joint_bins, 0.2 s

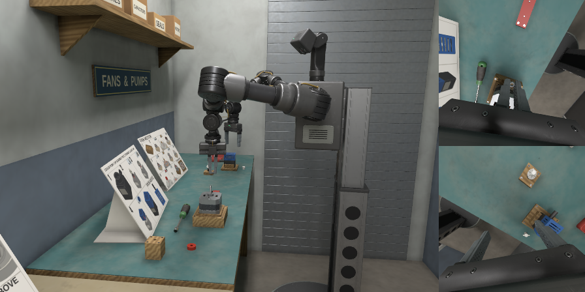R joints 115 50 -127 109 -68 9 94, 484 -391 986, 0 0 -100, 78 -62 1, 94. L joints 105 27 -113 116 -70 5 99, 467 192 973, 0 0 -100, -98 -21 0, 9. Torso joints 774. Base. Camera 144 1563 1344, 21 -96 -19, -98 -21 0

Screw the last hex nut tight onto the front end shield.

126 127 128 127 129 127 128 217 129 145 122 135 129 124 191 1 131 128 128 128
